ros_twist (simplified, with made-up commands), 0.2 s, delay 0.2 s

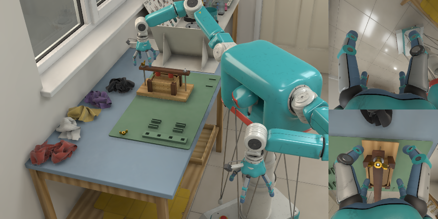R 294 -688 188, 0 0 -100, -100 -4 0, 107, tips 0 -60 123, 60 0 123, 0 60 123, -60 0 123. L 384 397 216, 0 0 -100, 51 -86 0, 126, tips 0 73 123, 73 0 123, 0 -73 123, -73 0 123. Base. Camera 1036 1161 1224, -34 -75 -57, -89 45 -6

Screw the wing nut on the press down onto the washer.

right_twist: {linear: {x: -0.054, y: -0.024, z: 0.002}, angular: {x: 0.00, y: 0.00, z: 0.00}}
right_gripper: {position: 0.107}
right_thumb: {thumb_x: 0.000, thumb_y: 0.000, thumb_z: 0.000}
right_index: {index_x: 0.000, index_y: 0.000, index_z: 0.000}
right_middle: {middle_x: 0.000, middle_y: 0.000, middle_z: 0.000}
right_ring: {ring_x: 0.000, ring_y: 0.000, ring_z: 0.000}
left_twist: {linear: {x: 0.000, y: 0.000, z: 0.000}, angular: {x: 0.00, y: 0.00, z: 0.00}}
left_gripper: {position: 0.126}
left_thumb: {thumb_x: 0.000, thumb_y: 0.000, thumb_z: 0.000}
left_index: {index_x: 0.000, index_y: 0.000, index_z: 0.000}
left_middle: {middle_x: 0.000, middle_y: 0.000, middle_z: 0.000}
left_ring: {ring_x: 0.000, ring_y: 0.000, ring_z: 0.000}
cmd_vel: {linear: {x: 0.000, y: 0.000}, angular: {z: 0.00}}
